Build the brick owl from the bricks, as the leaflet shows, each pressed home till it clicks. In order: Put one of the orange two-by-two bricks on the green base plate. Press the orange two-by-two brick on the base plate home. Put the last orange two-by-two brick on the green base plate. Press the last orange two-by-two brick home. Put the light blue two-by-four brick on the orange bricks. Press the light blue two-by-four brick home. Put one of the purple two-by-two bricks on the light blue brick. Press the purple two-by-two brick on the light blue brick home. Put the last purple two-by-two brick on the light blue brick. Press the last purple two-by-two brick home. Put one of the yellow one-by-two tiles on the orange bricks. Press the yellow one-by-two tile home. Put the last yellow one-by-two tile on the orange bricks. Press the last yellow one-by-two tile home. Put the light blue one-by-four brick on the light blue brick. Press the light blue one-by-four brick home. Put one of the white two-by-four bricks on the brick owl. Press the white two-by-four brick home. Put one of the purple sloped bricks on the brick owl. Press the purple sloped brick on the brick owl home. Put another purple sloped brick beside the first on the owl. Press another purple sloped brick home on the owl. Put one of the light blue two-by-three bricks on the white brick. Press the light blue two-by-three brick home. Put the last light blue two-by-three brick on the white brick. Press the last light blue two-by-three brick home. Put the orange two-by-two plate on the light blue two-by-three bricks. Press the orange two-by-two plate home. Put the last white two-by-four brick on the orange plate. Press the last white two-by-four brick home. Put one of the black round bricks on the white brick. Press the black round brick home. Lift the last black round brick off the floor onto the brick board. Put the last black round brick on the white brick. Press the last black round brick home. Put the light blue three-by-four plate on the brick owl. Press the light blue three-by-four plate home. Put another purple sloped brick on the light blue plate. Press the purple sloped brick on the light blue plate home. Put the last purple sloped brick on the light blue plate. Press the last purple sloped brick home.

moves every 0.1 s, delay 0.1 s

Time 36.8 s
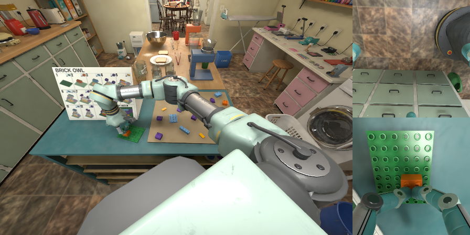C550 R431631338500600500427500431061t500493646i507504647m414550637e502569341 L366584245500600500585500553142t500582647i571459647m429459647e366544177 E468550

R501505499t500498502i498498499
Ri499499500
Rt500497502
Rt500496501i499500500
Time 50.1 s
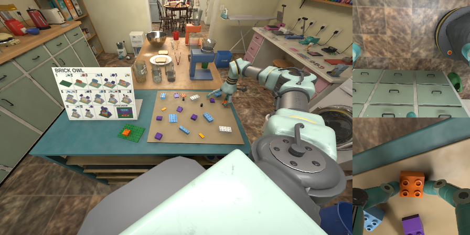C550 R580633404500600500424500435091t500475647i522513647m405555630e600557338 L365582249500600500585500553142t500582647i571459647m429459647e365543181 E468550

R501485499
R500481499
R500478499
R499477499
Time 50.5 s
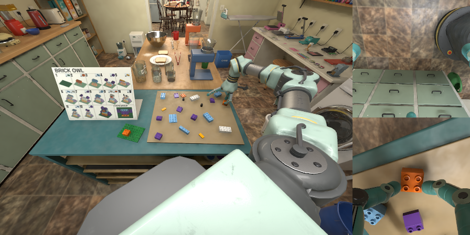C550 R580629404500600500424500435091t500475647i522512647m405555630e601556338 L365582249500600500585500553142t500582647i571459647m429459647e365543181 E468550

R500482498
hold
hold
hold
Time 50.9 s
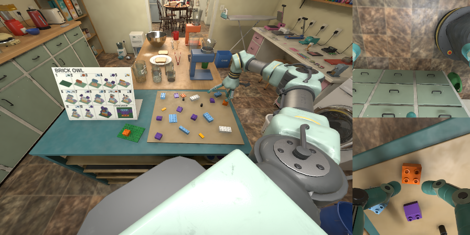C550 R580624404500600500424500435090t500475647i522512647m405555630e601554337 L365582249500600500585500553142t500582647i571459647m429459647e365543181 E468550

hold
Rt500489500i509505500
hold
hold
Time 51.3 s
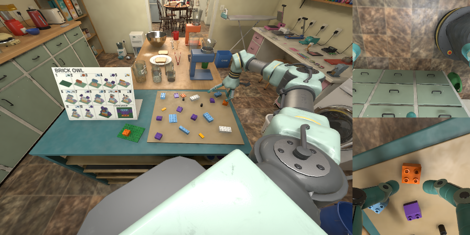C550 R580624404500600500424500435100t500467647i528516647m405555630e601554337 L365582249500600500585500553142t500582647i571459647m429459647e365543181 E468550

Ri503502500
hold
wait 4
R501507499500504500500
R503514499500508500500
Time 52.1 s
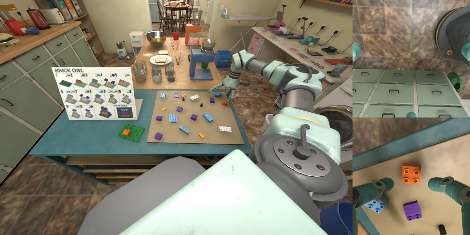C550 R580624404500600500424500435104t500464647i531517647m405555630e601554337 L365582249500600500585500553142t500582647i571459647m429459647e365543181 E468550

R503518499
R502516499500505500500
R501513499
R501512499
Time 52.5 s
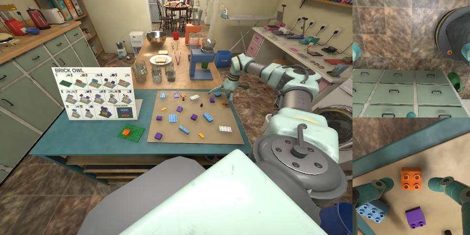C550 R581629404500600499420500440104t500464647i531517647m405555630e601556338 L365582249500600500585500553142t500582647i571459647m429459647e365543181 E468550

R501511499
R500510499
R500507499
hold
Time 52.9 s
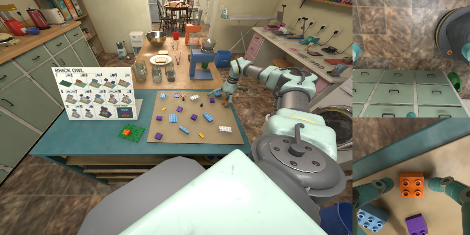C550 R581633404500600500420500441104t500464647i531517647m405555630e600558338 L365582249500600500585500553142t500582647i571459647m429459647e365543181 E468550

hold
hold
hold
Rt500512501i492496501
hold
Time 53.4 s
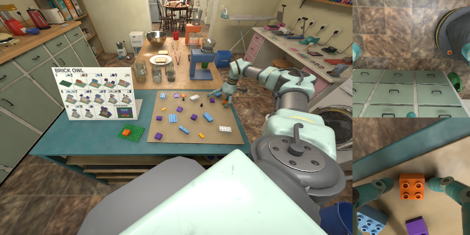C550 R581634404500600500420500441104t500465647i530517647m405555630e600558338 L365582249500600500585500553142t500582647i571459647m429459647e365543181 E468550

Rt500513499i491495500
Rt500508499i491495499
hold
Ri495496499
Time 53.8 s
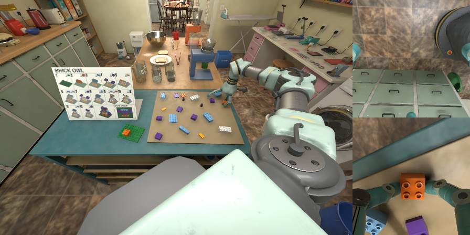C550 R581634404500600500420500441088t500479647i521513648m405555630e600558338 L365582249500600500585500553142t500582647i571459647m429459647e365543181 E468550

Ri495496498
Rt500503499i495495498
Ri495494498
Rt500503499
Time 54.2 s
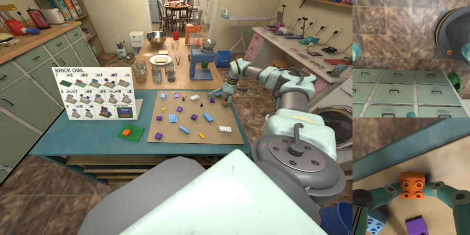C550 R582636400500600500419500441086t500479647i519513648m405555630e601560334 L366584245500600500585500553142t500582647i571459647m429459647e365544177 E468550

Rt500504499
Ri496494498
Ri496495498
hold
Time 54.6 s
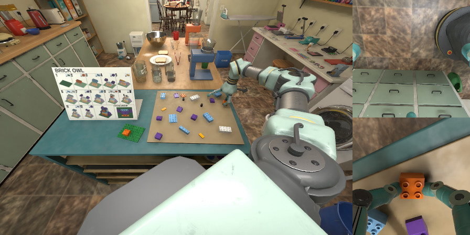C550 R582636399500600500419500441086t500478648i519512648m405555630e601560334 L366584245500600500585500553142t500582647i571459647m429459647e365544177 E468550

Ri496495498
Rt500504498
hold
R500498499
R500496499
